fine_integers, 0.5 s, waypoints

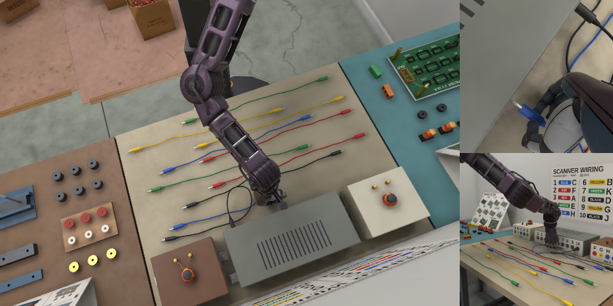R 150 -577 28, 66 13 -74, -69 -28 -67, 2, tips 15 28 90, 15 48 92, 5 37 57, -8 35 51, -18 34 46. Base. Camera 64 -792 965, -7 35 -93, 100 6 -5
14970,-57705,2822,-20526,14622,-6734,246,1476,2753,9041,1545,4848,9162,539,3671,5664,-816,3504,5082,-1789,3357,4569,0,0,0

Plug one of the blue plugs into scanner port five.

15294,-58265,2850,-20523,14627,-6747,0,1498,3011,8953,1564,4611,9113,539,3674,5642,-820,3508,5094,-1764,3356,4570,1,0,2
